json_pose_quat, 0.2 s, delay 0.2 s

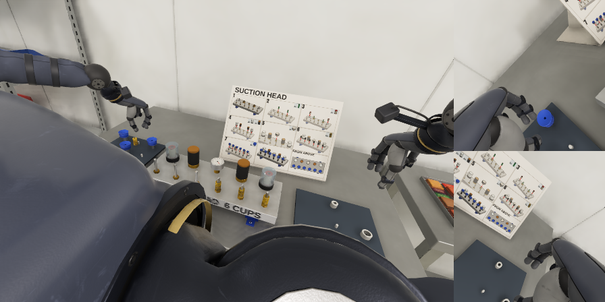R 490 -442 207, 0 0 -100, 100 -2 0, 52, tips 15 13 124, 24 80 126, 6 80 126, -10 40 66, -21 39 60. L 589 301 112, 0 0 -100, -97 25 0, 23, tips 15 -28 124, 23 -66 125, 7 -66 125, -10 -40 66, -21 -39 60. Base. Camera 20 -189 489, 81 21 -55, 30 -95 8
{"right": {"position": [0.490, -0.442, 0.207], "rotation": [0.000, -0.715, -0.699, -0.001], "gripper": 0.052, "thumb": [0.015, 0.013, 0.124], "index": [0.024, 0.080, 0.126], "middle": [0.006, 0.080, 0.126], "ring": [-0.010, 0.040, 0.066], "little": [-0.021, 0.039, 0.060]}, "left": {"position": [0.589, 0.301, 0.112], "rotation": [0.001, 0.611, -0.792, 0.001], "gripper": 0.023, "thumb": [0.015, -0.028, 0.124], "index": [0.023, -0.066, 0.125], "middle": [0.007, -0.066, 0.125], "ring": [-0.010, -0.040, 0.066], "little": [-0.021, -0.039, 0.060]}, "base": [0.000, 0.000, 0.000]}

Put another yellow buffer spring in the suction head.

{"right": {"index": [0.024, 0.079, 0.126], "middle": [0.006, 0.079, 0.126], "little": [-0.022, 0.039, 0.059]}, "left": {"position": [0.615, 0.365, 0.068], "rotation": [-0.002, 0.566, -0.824, 0.000], "thumb": [0.015, -0.027, 0.124], "little": [-0.021, -0.039, 0.059]}}
